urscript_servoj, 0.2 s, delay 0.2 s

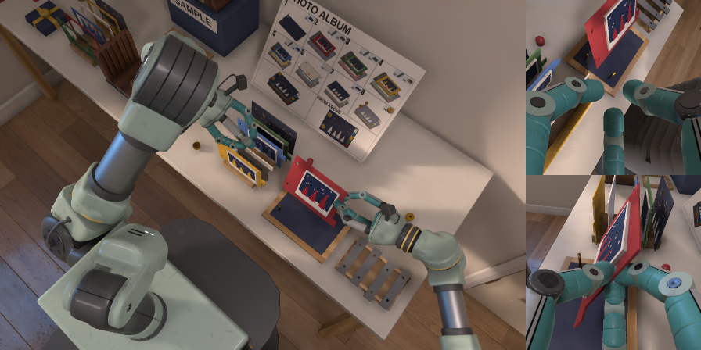R joints 60 53 -65 100 -55 63 -156, 465 -98 941, -7 96 -25, 90 -4 -42, 0, tips 0 -8 145, 5 5 144, -5 4 145. L joints 145 -16 143 127 44 104 140, 408 138 1035, 17 -72 -67, -38 -67 63, 19, tips 0 18 147, 15 -9 147, -15 -9 147. Torso joints 279. Base. Camera 84 -161 1802, 33 26 -91, 65 -76 2
servoj([1.0521, 0.9287, -1.1348, 1.7538, -0.9617, 1.1055, -2.7197]) # right
rq_move(255) # right
set_thumb([0.000, -0.008, 0.145]) # right
set_index([0.005, 0.005, 0.144]) # right
set_middle([-0.005, 0.004, 0.145]) # right
servoj([2.5382, -0.2844, 2.4937, 2.2204, 0.7709, 1.8082, 2.4368]) # left
rq_move(220) # left
set_thumb([0.000, 0.018, 0.147]) # left
set_index([0.015, -0.009, 0.147]) # left
set_middle([-0.015, -0.009, 0.147]) # left
set_torso([0.279])
set_base([0.000, 0.000, 0.0000])

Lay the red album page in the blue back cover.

servoj([1.0816, 0.9256, -1.1830, 1.6951, -0.9214, 1.1986, -2.5235]) # right
rq_move(186) # right
set_thumb([0.000, 0.020, 0.125]) # right
set_index([-0.027, -0.015, 0.113]) # right
set_middle([0.027, -0.016, 0.112]) # right
set_index([0.016, -0.009, 0.147]) # left
set_middle([-0.016, -0.009, 0.147]) # left
set_base([0.000, 0.000, 0.0003])
